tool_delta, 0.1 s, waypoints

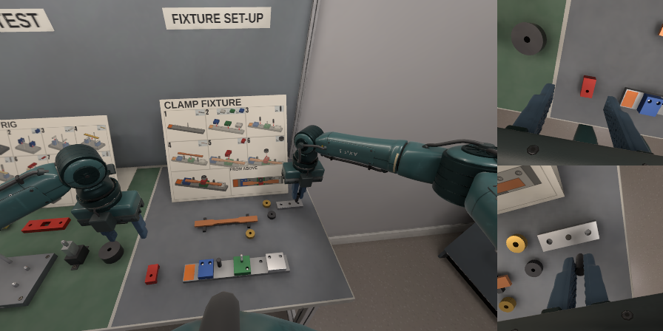R 157 505 456, 1 100 0, 100 -1 9, 11. L -283 439 273, 0 100 0, 99 0 11, 60. Base. Head -6 40. Camera 583, 0 64 77, 100 0 0

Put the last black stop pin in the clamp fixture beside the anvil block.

R413428496499500500489 L500500500500499499500 B500500500 E501500
